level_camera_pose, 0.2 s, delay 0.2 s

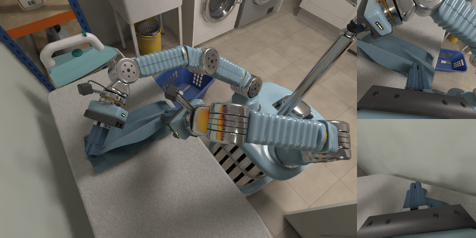R -229 453 182, -31 32 -90, -93 11 36, 2. L -38 453 281, -55 67 50, 67 0 74, 3. Camera 1424, -2 86 51, 100 2 0
R443613295469532410407511536002 L491613320445567550567500574003

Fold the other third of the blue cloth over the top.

R434621307469537412411522540000 L483621332446568549567500574004
